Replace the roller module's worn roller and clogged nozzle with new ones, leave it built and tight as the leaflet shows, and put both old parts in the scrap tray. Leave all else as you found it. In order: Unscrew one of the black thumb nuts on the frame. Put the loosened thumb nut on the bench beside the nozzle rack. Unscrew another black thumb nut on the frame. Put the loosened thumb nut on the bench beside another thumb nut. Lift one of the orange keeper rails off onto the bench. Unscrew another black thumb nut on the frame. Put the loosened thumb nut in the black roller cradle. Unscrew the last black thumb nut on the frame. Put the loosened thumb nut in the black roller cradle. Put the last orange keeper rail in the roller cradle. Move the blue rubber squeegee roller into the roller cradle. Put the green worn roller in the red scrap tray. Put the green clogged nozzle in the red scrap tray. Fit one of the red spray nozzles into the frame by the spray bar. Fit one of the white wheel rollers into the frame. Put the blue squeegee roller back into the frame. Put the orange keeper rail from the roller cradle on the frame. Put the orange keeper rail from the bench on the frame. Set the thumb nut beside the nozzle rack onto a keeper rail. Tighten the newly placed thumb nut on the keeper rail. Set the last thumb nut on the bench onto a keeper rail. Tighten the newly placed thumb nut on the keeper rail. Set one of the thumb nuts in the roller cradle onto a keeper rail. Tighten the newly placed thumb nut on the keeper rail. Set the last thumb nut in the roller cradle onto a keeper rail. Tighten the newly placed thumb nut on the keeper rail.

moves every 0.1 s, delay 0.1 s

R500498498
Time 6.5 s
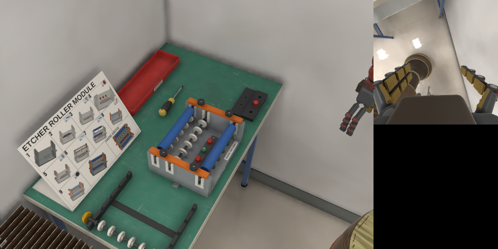C550 R652760474500600500574500567132e650614404

B501499501
B505497503
B511495507
B516492510
B520489513
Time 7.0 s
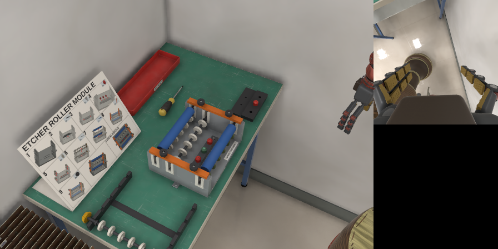C550 R649760477500600501573500568132e649614407

B525487516
B530485519
R500498498 B533483521
B536481523
B539480525
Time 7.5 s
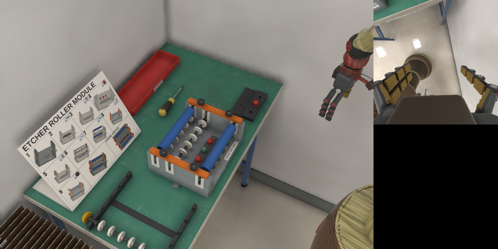C550 R635760494500600500568500573132e640614422

B541479526
B543479526
B543478527
B543478527
B542479527
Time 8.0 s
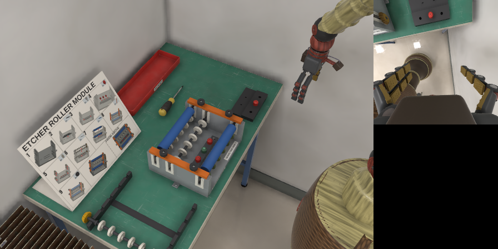C550 R612760516500600500561500579132e625614444

B541480526
B539480524
B536482522
B532484521
B528485518
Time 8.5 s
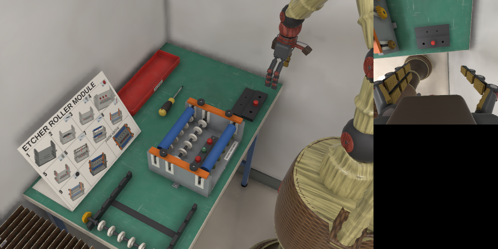C550 R590760534500600500553500585132e608614463

B524487515
B519490512
B514493509
B509495506
B504498503
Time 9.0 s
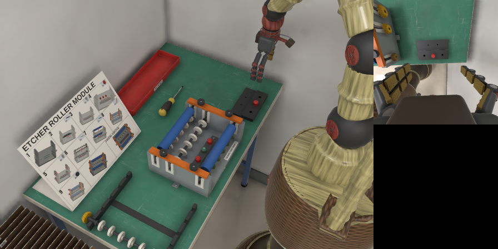C550 R577760542500600500549500587132e598613474

hold
hold
hold
hold
R497499496500508500460
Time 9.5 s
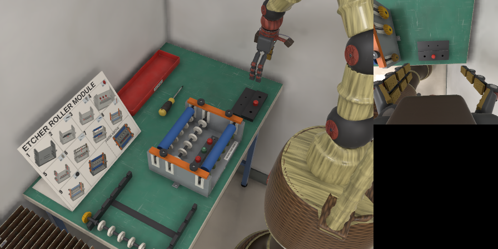C550 R577760542500600500549500587132e597614475

R494499491500516500460
R493498488501519500460
R493498489501519500500
R494499489500518500500
R494500490499518500460
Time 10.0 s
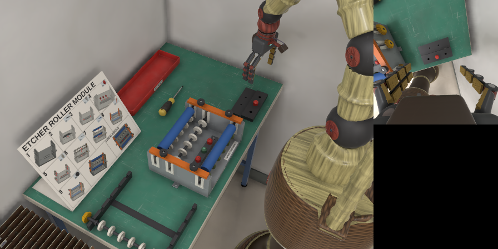C550 R573760538500600501573499569126e596613472

R493499490500518501460
R493498490500518501460
R493498489500518500460
R493499489500519500460
R493499490500519500500
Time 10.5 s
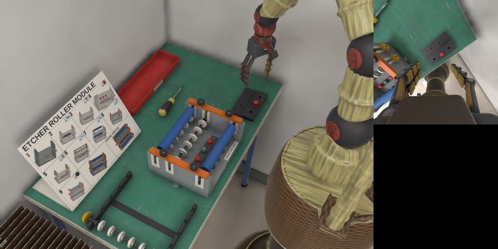C550 R569761533500600501592499539082e595612470

R493499490500518500500
R494499490500518501500
R494498489500518501500
R494498489500518500500
R493499489500519500500
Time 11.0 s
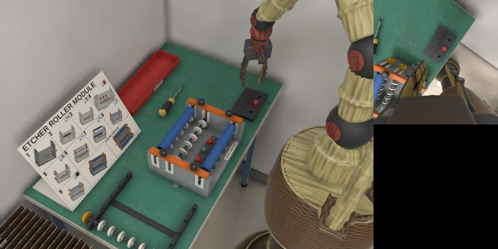C550 R565761528500600501600500505056e593611467

R493499490500519500500
R493499490500518500500
R494499490500518501500
R494499490500519501500
R494498489500519500500
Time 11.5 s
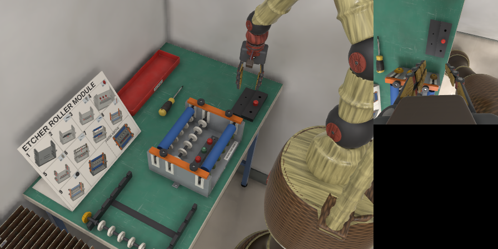C550 R562761523500600501595500470056e592610465

R493498489500518500500
R493499490500518500500
R493499490500519501500
R493499490500519501500
R493499490500518500500
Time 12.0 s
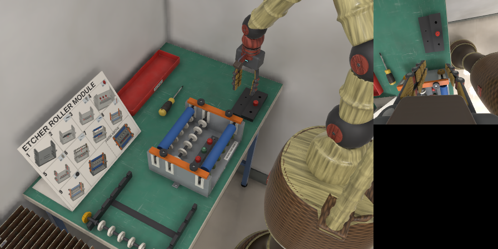C550 R557761518501600501578500438056e590610462

R493499490499518500500
R493499490500518500500
R494499490500519500500
R494498489500519501500
R494498490500518501500
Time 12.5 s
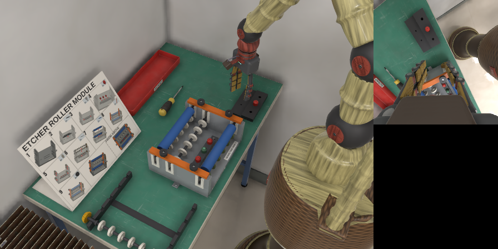C550 R553762513501600500552500414056e588610460

R493499490500518500500
R493499490500519500500
R493499491500519500500
R493499491500518501500
R494499490500518501500
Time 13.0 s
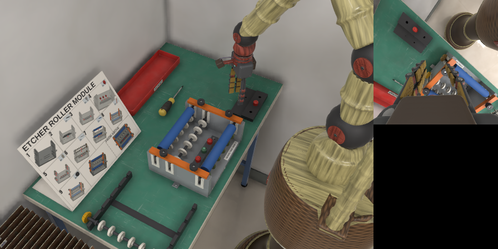C550 R549762509501600500519500402056e587609458

R494499489500519500500
R494499489500519500500
R494499490500518500500
R494499491500518500500
R494499490500518501500
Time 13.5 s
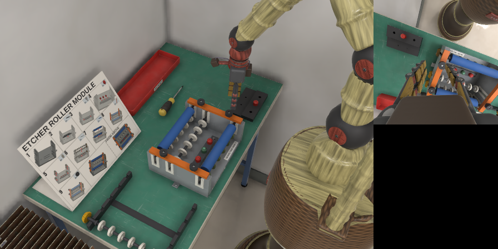C550 R545762504501600500484500401056e585609456

R494499490500519501500
R494499490500519500500
R493499491500517500500
R496499495500510501500
hold
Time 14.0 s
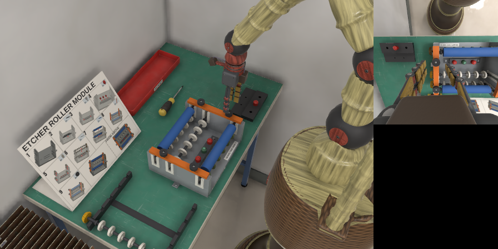C550 R542762499501600500452501412056e584609453

hold
R501498499499500500500
hold
R501505499500500500488
R502515499
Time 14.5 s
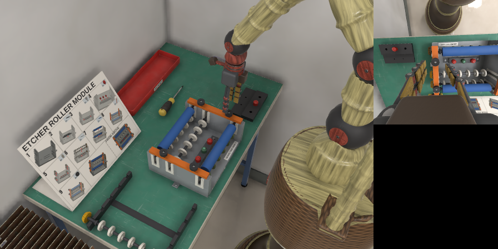C550 R541762499500600499451500413056e584609454

R502523499
R501524499
R502518499
R502508499
hold
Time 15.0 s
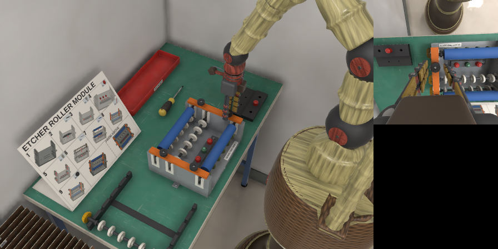C550 R542774499501600499451500413043e578614459

hold
hold
hold
hold
hold
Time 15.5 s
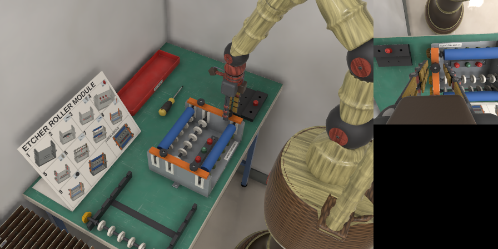C550 R542774499500600500451500413044e578614459

R501498499
R501497499
R501497499
hold
hold
R501498499500500500474
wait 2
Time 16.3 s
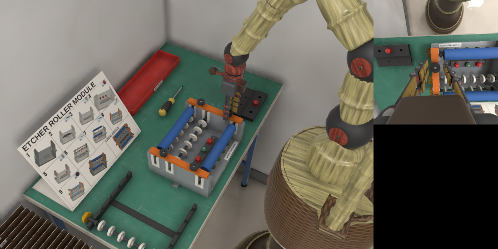C550 R542773499501600500451500413044e579614459

hold
hold
hold
hold
hold
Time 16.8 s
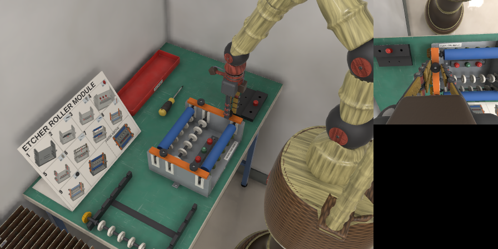C550 R542773499501600500451500413027e579614459

hold
hold
hold
hold
R501499499500478500500
R501499499500456500500
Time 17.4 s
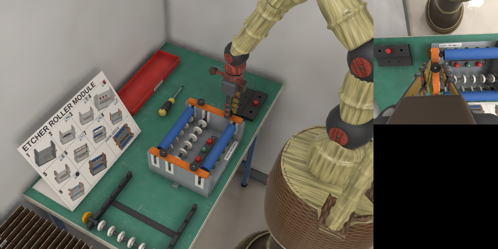C550 R542773499501600500451500413027e579614459

R500499499500447500500
R500499499500447500500
R500499499500447500500
R500499499500447500500
R500499499500447500500
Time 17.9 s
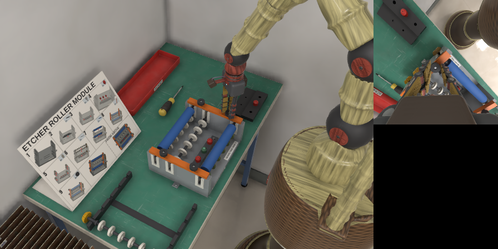C550 R542773499501600500540500408027e579614459

R500499499500448500500
R499499499500448500500
R499499498500447500500
R499499498500447500500
R499499498500447500500
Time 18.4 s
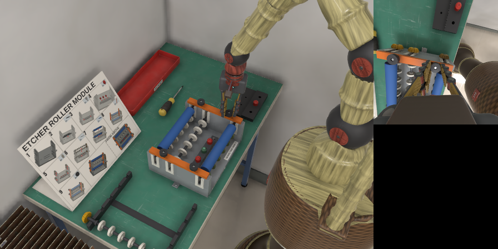C550 R543773499500600501599500484027e579614459

R499500498500447500500
R499500498500451500500
R499500498500469500500
hold
hold
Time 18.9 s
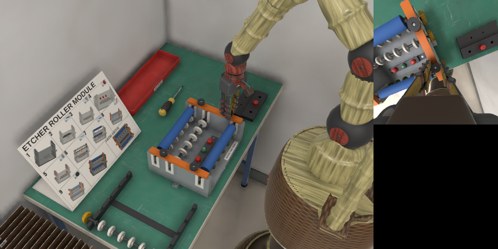C550 R543773499500600501577500564027e579614459

R500500498500500500500
hold
hold
R500500498500481500500
R500500498500461500500
R500500498500453500500
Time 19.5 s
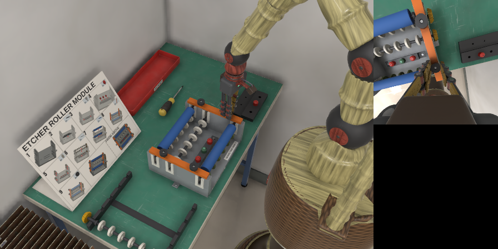C550 R543773499500600501567500574027e579614459

R500500498500453500500
R500500498500453500500
R500500498500452500500
R500500498500452500500
R501500498500452500500
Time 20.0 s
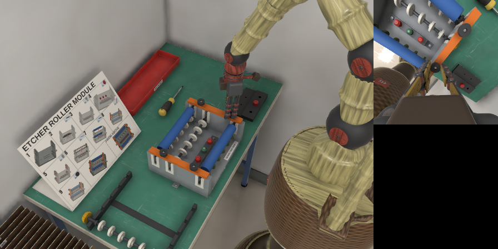C550 R543773499499600500476500597027e579614459

R501500498500453500500
R501500498500453500500
R501500498500452500500
R501500498500452500500
R501500498500453500500
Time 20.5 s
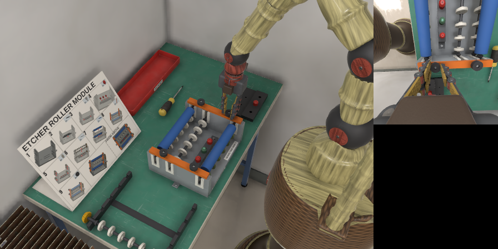C550 R542773499499600499409500541027e579614459

R501500498500453500500
R501500498500452500500
R501500498500455500500
R501500498500472500500
hold
